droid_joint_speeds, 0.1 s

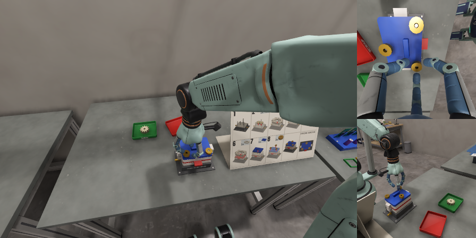R joints -11 -2 119 -3 53 -131, 347 65 147, -1 0 -100, -80 60 0, 35, tips 0 -26 147, 22 13 147, -22 13 147. Torso joints 187. Base. Camera 56 188 619, 69 -19 -70, -27 -96 0

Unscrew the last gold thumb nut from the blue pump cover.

[0.09, -0.02, 0.02, 0.04, -0.01, 1.98, 0.76, 0.000, 0.000, 0.000, 0.000, 0.000, 0.000, 0.000, 0.000, 0.000, 0.000, 0.000, 0.000, 0.00]
